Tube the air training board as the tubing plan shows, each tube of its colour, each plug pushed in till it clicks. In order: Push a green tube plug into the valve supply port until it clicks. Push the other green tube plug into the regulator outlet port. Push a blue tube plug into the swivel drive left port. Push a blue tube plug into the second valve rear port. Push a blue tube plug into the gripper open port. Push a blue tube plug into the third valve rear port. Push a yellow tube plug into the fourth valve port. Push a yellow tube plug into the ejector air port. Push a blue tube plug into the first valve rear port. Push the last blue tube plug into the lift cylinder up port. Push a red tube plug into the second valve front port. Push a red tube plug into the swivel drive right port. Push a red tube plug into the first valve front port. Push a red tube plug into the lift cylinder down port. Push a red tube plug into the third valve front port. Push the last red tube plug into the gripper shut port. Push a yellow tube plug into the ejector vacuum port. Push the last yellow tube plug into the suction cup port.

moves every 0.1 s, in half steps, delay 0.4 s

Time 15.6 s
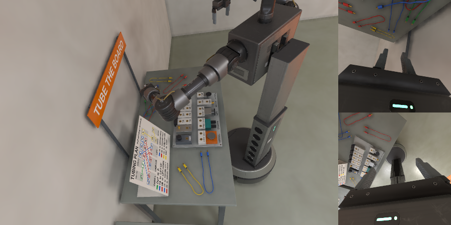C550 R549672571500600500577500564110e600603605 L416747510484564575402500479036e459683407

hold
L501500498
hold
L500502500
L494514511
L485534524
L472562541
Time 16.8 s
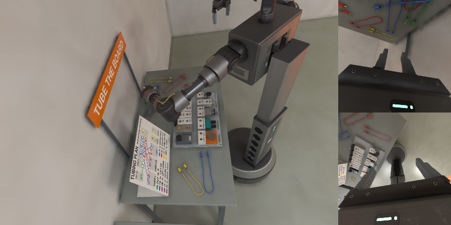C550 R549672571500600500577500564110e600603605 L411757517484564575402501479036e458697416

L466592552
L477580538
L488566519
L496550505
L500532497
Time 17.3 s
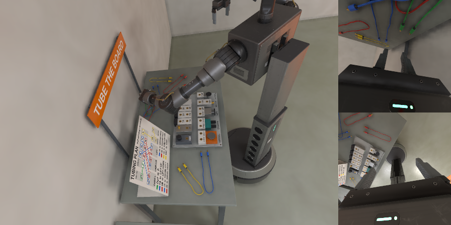C550 R548672571500600500577500564110e600603605 L400783534485564575402501480036e456714445

hold
hold
hold
L498522499500498500492
L497542498
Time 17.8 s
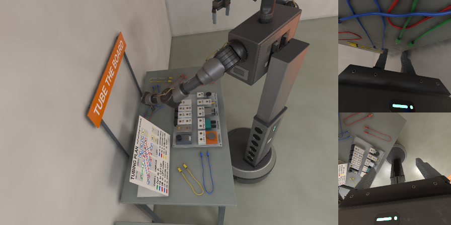C550 R548672571500600500577500564110e600603605 L399794537484564575402500479036e458718456

L498548499
L497538498
L500524497
hold
hold
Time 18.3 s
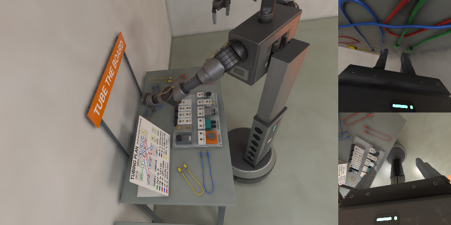C550 R549672571500600500577500564110e600603605 L399800536484564575402501479028e459719463

hold
L500500500
hold
hold
hold
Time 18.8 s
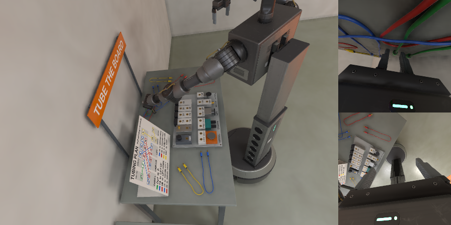C550 R549672571500600500577500564110e600603605 L398803536484564575402500478028e459720467

hold
hold
L500500500499500502472
hold
hold
hold
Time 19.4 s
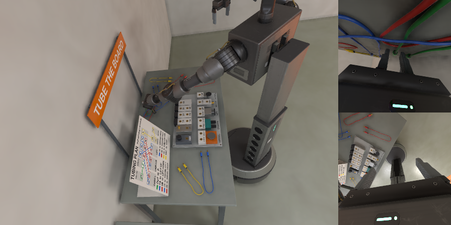C550 R549672571500600500577500564110e600603605 L398803536484564575402500478028e459720467

hold
hold
hold
hold
L502480501
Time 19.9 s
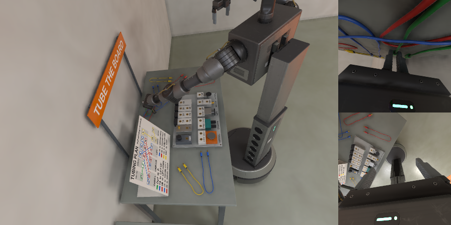C550 R549672571500600500577500564110e600603605 L398803536483564575402500478011e459720467

L500454503500500497500
L501418498501498496500
L510398490502494491500
L529392464505478474500
L550400440509460452500e519482369
L571420419512444434500
L584438405514434425500
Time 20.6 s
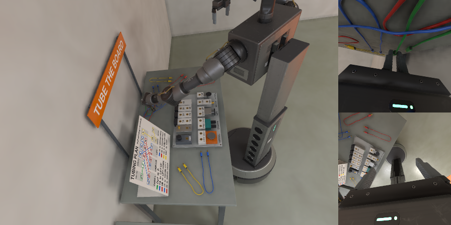C550 R548672571500600499577500564110e600603606 L398795537484565574403501478011e458718457

L590448400515430421500
L589450405515428421500
L586454409513432422500e545450391
L582462414511436428500e547450405
L581470413512436431500e557458411
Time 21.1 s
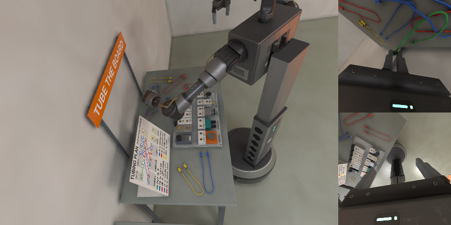C550 R548672571500600499576500564110e600603606 L413772519483567572431544443011e464711418

L581480413511436433500e570474417
L583490410512434431500
L588502403511430428500
L593512397511424426500
L593520393511420423500e639530445
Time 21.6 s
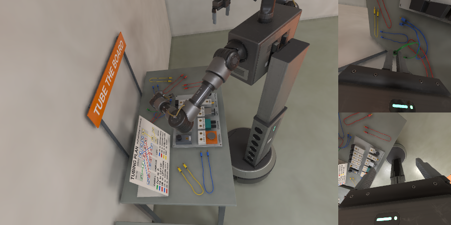C550 R548672571500600499577500564110e600603606 L433762496485570570507571430011e477701394

L593522393511420423500e653548463
L592526394511422426500e660562483
L591536399510424430500e652554497
L579552415507436440500e629550512
L561566436505452454500e594540518
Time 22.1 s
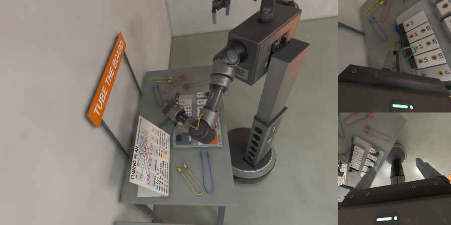C550 R548672571500600500577500564110e600603606 L455763472486573567581548465011e508706378

L532574464503472472500
L510572487
L500560500
L500542500
L501522498
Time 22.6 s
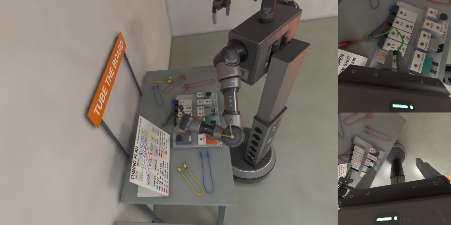C550 R549672571500600500577500564110e600603606 L473774451488576564599502516011e536717380

hold
hold
hold
hold
L499502502
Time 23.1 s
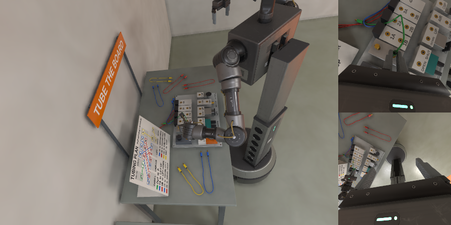C550 R548672571500600500577500564110e600603606 L473785450488576564598500518011e536721383

L500506503
L500510503
L502512501
L502512501
L502512501
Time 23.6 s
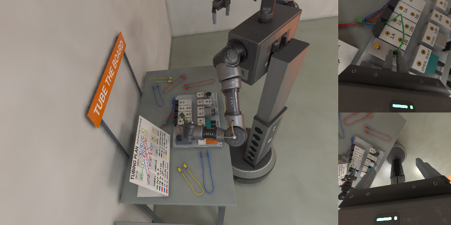C550 R548672571500600500577500564110e600603606 L473785451488576564598500518011e536722383

L500512500
L500512500
L502512501
L502514501
L502516501
